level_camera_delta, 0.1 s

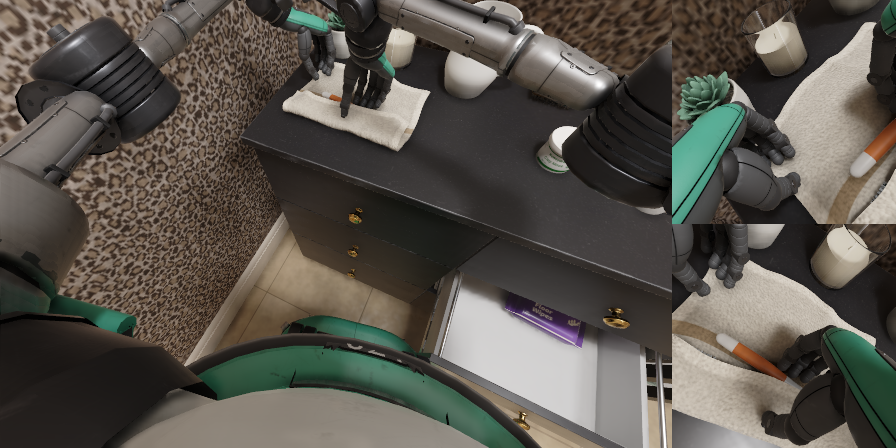R 20 371 464, -27 95 -16, 50 28 82, 46, tips 15 16 124, 21 78 125, 4 77 125, -13 79 122, -28 80 109. L -49 381 595, 12 98 -16, -82 1 -58, 16, tips 14 -32 124, 21 -62 126, 4 -62 125, -12 -63 122, -27 -65 109. Base. Head 14 55. Camera 1249, -3 89 45, 100 4 0

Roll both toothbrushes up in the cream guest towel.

R500501501500500500501t500500500i500500500m500500500r500500500l500500500 L499506500499500501503t500500501i500500500m500495502r500498501l500500500 B500500500 E499499
